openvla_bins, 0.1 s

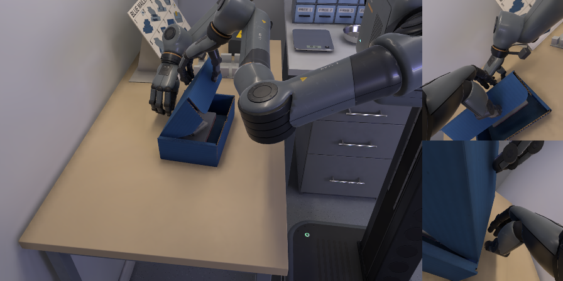R -132 -100 1155, -3 87 49, -33 46 -83, 21, tips 17 28 123, 25 66 125, 6 66 124, -14 66 121. L -20 -181 1042, 10 79 61, 95 10 -29, 54, tips 16 -19 123, 27 -89 125, 6 -89 124, -16 -88 121. Base. Camera 699, -3 -78 -63

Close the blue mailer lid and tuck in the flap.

128 128 128 128 128 128 54 128 128 128 128 128 128 128 128 128 128 128 128 128 129 128 130 125 132 135 128 128 128 128 128 128 128 128 128 128 128 128 128 128 128
